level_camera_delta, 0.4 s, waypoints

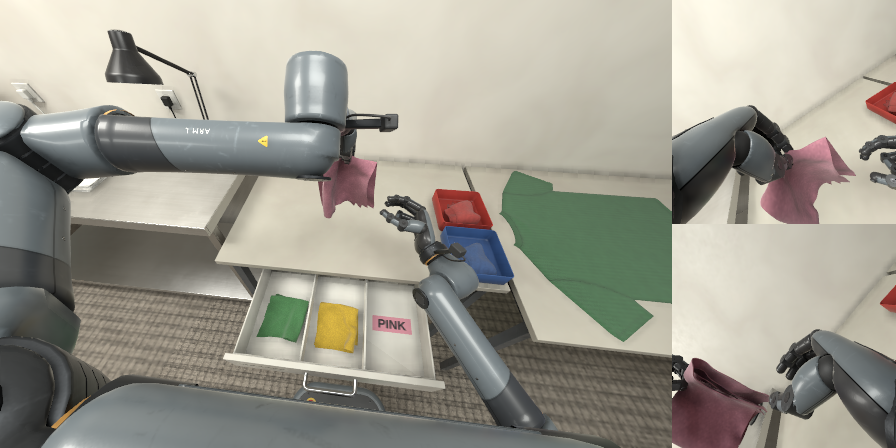R 135 415 400, -88 -12 45, 46 0 89, 28, tips 17 24 123, 25 68 124, 6 69 124, -13 40 67. L 23 279 417, 10 98 16, -10 17 -98, 0, tips 19 -44 121, 25 -59 125, 6 -55 123, -14 -43 57. Base. Head 6 50. Camera 1485, 0 77 64, 100 0 0

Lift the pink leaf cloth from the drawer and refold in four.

R493499502500504500501t500500500i500500500m500500500r500500500 L501500500499500500500t502479490i499515494m500511494r500501500 B500500500
